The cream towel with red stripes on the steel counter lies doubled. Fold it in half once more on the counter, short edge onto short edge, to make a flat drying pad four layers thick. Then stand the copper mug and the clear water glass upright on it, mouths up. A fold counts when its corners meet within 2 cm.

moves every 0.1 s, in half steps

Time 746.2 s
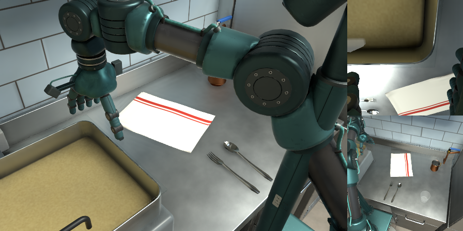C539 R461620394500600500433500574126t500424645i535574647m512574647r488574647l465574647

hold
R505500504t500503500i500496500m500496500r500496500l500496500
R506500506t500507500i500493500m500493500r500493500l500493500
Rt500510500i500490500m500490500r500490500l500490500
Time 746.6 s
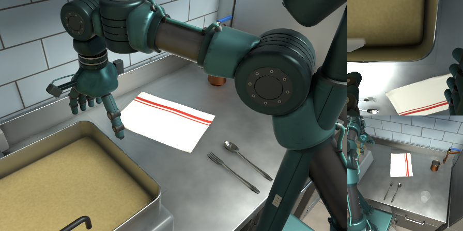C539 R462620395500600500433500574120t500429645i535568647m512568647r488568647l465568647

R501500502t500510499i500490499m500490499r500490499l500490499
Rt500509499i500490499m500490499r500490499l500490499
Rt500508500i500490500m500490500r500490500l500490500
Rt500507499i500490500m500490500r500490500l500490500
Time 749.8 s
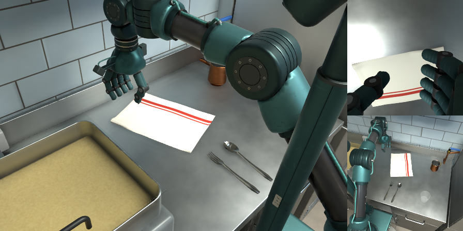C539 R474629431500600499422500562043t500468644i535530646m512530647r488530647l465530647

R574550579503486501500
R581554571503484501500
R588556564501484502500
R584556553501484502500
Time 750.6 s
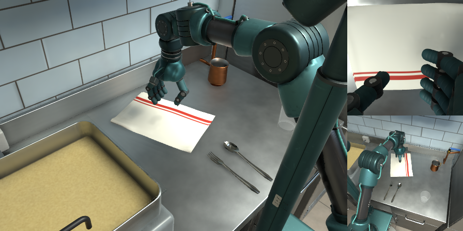C539 R503648453498600501411498546043t500468644i535530646m512530647r488530647l465530647

hold
R504502502500500500500
hold
hold
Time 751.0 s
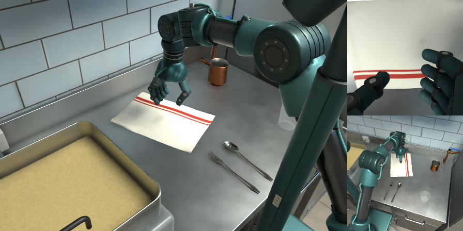C539 R504649454498600501411498546043t500468644i535530646m512530647r488530647l465530647

R495510503
R487524505
R478546510
R472558512
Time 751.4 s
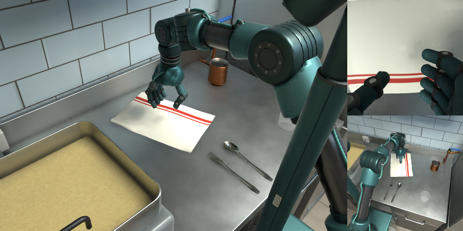C539 R502653455498600501411498546043t500468644i535530646m512530647r488530647l465530647

R475566512
R478564510
R487554505
R494542501
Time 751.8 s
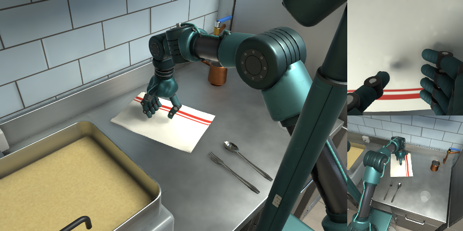C539 R498665457498600501411498546043t500468644i535530646m512530647r488530647l465530647

R500528500
R500524500
hold
R500506500
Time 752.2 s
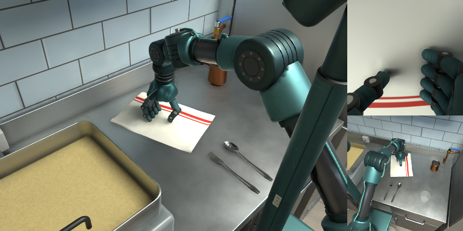C539 R498669457498600501411498546043t500468644i535530646m512530647r488530647l465530647

R500502500500496500500
R500502500500490500500
R500502500500482500500
R498502501500476500500t500499500
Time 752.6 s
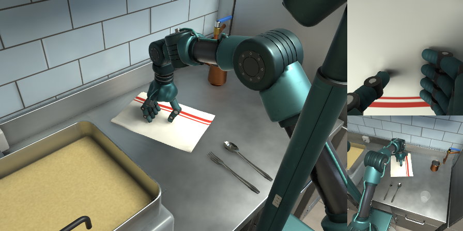C539 R498669457498600501408498539043t500468644i535530646m512530647r488530647l465530647

R499502503500470500500
R499502503500466500500
R501502502500464500500
R500502500500464500500
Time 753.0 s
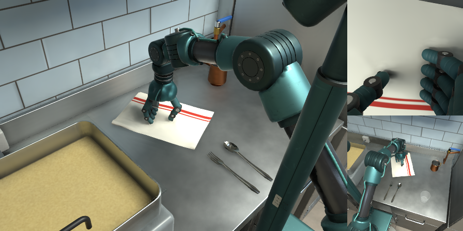C539 R498669457498600500402498518044t500468644i535530646m512530647r488530647l465530647

R498502501500466500500
R498502501500466500500
R498502501500468500500
R500502500499470503500
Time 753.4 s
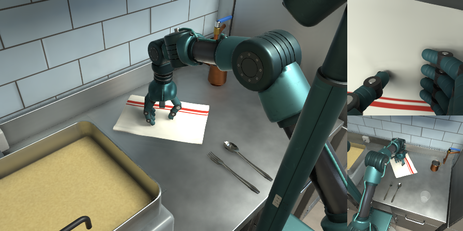C539 R497669457499600500400499498044t500468644i535530646m512530647r488530647l465530647

R500502500499478503500
R501502502500484500500
R500502500500492500500
hold
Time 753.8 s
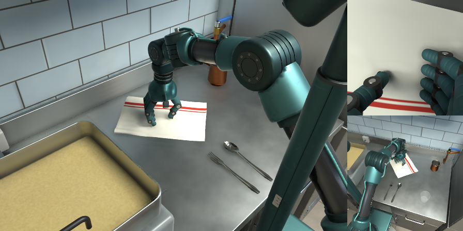C539 R497669457498600500401498487044t500468644i535530646m512530647r488530647l465530647

hold
R501494502500504500500
R499488503500510500500
R499486505500518500500
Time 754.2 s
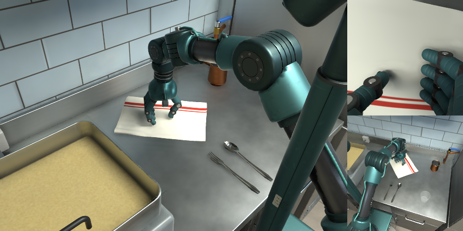C539 R497668458498600500400498491044t500468644i535530646m512530647r488530647l465530647

R500492507500524500500
R502500508500526500500
R502504508500524500500
R500510504500516500500
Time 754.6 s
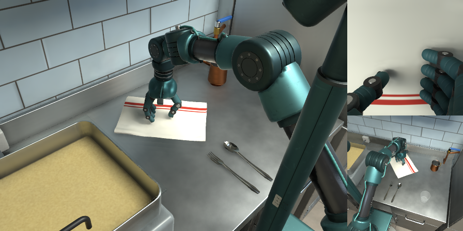C539 R497668459498600500400498507044t500468644i535530646m512530647r488530647l465530647

R499514503500510500500
hold
R501506502
R508504507
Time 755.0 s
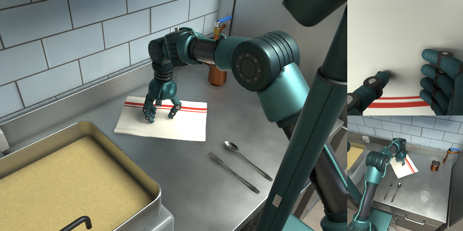C539 R497669459498600500400498510044t500468644i535530646m512530647r488530647l465530647

R520502514
R528502521
R529502522
R527502522
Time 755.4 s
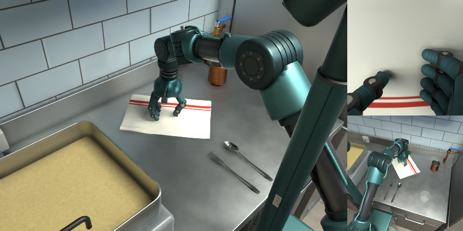C539 R502669463498600500400498509044t500468644i535530646m512530647r488530647l465530647

R523502519
R516502512
R507502505
hold
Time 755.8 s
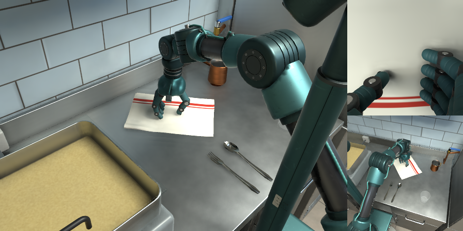C539 R505669465498600500400498510044t500468644i535530646m512530647r488530647l465530647

Rt500500501
hold
Rt500503501i500497501m500496500r500496500l500496500
R498504501t500505500i500496501m500495500r500495500l500495500
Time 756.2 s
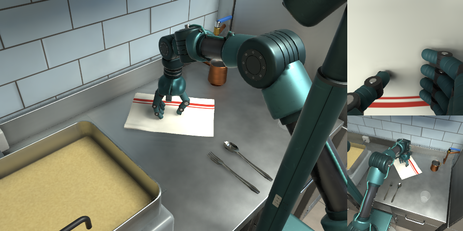C539 R505669465498600500400498510043t500468645i535529646m512529647r488529647l465529647

Rt500506500i500496500m500495500r500495500l500495500
Rt500506500i500494500m500495500r500495500l500495500
Rt500506500i500494500m500495500r500495500l500495500
Rt500506500i500495500m500495500r500495500l500495500
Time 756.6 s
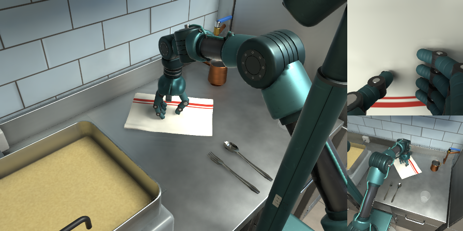C539 R505669465499600500400499510030t500474645i535522647m512522647r488522647l465522647

Rt500506500i500495500m500495500r500495500l500495500
Rt500506500i500494500m500495500r500495500l500495500
Rt500505500m500495500r500495500l500495500
Rt500505500i500494500m500495500r500495500l500495500
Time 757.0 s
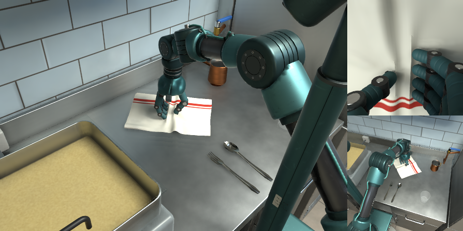C539 R505669465499600500400499510019t500479644i535517647m512517647r488517647l465517647

Rt500505500i500494500m500495500r500495500l500494500
Rt500505500i500494500m500495500r500494500l500494500
Rt500505500m500495500
Rt500505500
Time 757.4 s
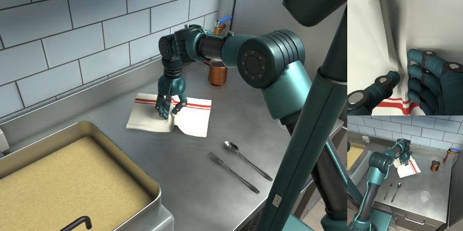C539 R505669465498600500400498510009t500483644i535511647m512511647r488511647l465511647

Rt500503500m500499500r500499500
Rt500504498i500497499m500498499r500497499l500497499
Rt500507497i500495499m500496499r500496499l500496499
Rt500510496i500495498m500495498r500495498l500495498
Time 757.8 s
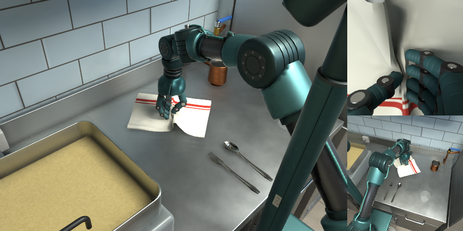C539 R505670465498600500400498510002t500488643i535507646m512509646r488509646l465508646

hold
Ri500497499r500497499l500497499
hold
Rt500502499i500499500l500499500
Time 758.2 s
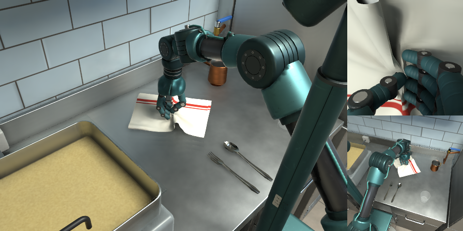C539 R505670465498600500400498510000t500492642i535504645m512507645r488506645l465505645

Rt500501500m500499500r500499500
Rt500506498i500499498m500494497r500495497l500498498
hold
hold
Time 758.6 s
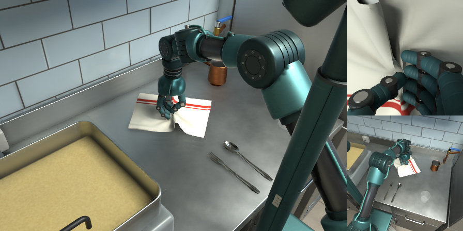C539 R505670465498600500400498509000t500492642i535503643m512506645r488505644l465503643

Ri500499499r500495497
hold
hold
hold
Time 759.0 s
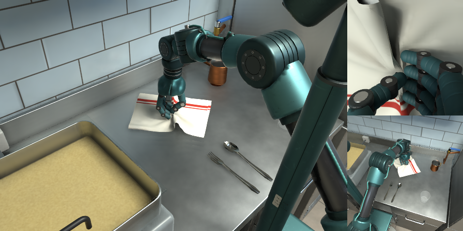C539 R505670465498600500400498509000t500492642i535503643m512506645r488505644l465503643

hold
hold
hold
R502486499501500502500
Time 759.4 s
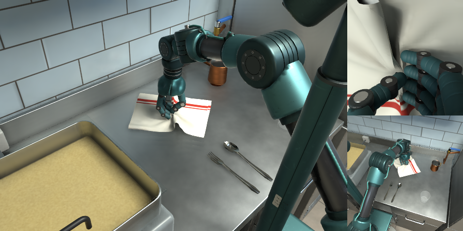C539 R505670465498600500400498509000t500492642i535503643m512506645r488505644l465503643

R506472499500500504500
R518464499501500509500
R531468498502500511500
R546476496502500511500
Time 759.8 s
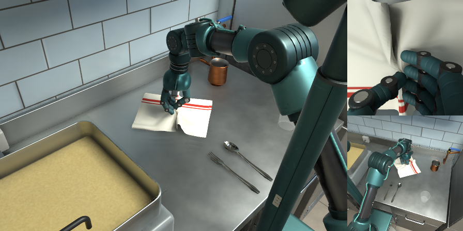C539 R509664465493600501401493509000t500493642i535503643m512506645r488505644l465503643

R556486493500500512500
R555494496499500510500
R546496496501500509500
R524498498
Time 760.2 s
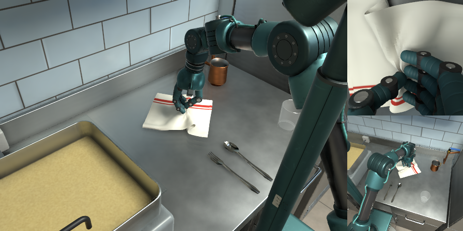C539 R518662464487599501401486509000t500493642i535503643m512506645r488505644l465503643

hold
hold
hold
hold
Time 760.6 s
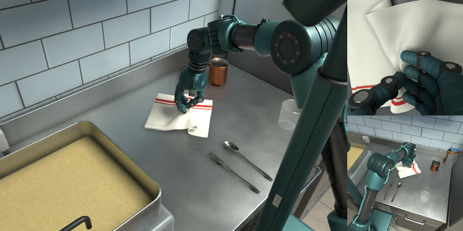C539 R519662464486599501401486509000t500493642i535503643m512506645r488505644l465503643

R515500498499500503500
R533500497
R551500496500500504500
R560500492500500504500
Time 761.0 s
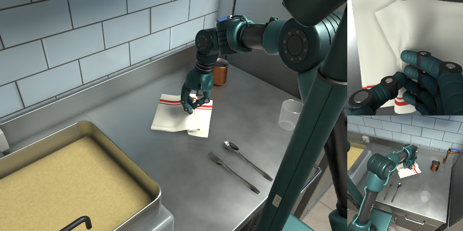C539 R525662463484599501402484509000t500493642i535503643m512506645r488505644l465503643

R568500493501500506500
R570500494501500506500
R569500495501500506500
R568500493499500505500
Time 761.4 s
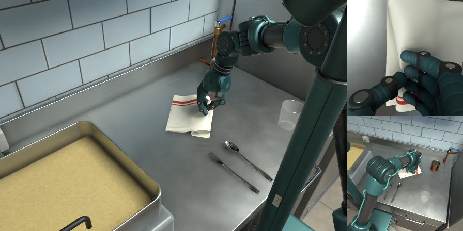C539 R538662462480598502402480509000t500493642i535503643m512506645r488505644l465503643

R569500492499500505500
R568500493500500504500
R557500494500500504500
R544500495499500503500
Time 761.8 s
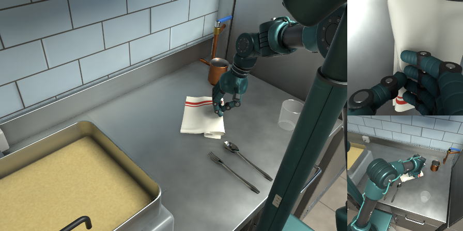C539 R550662461477597502403477509000t500493642i535503643m512506645r488505644l465503643

R525500499
R509500499
R501500502500500500500
R500500500
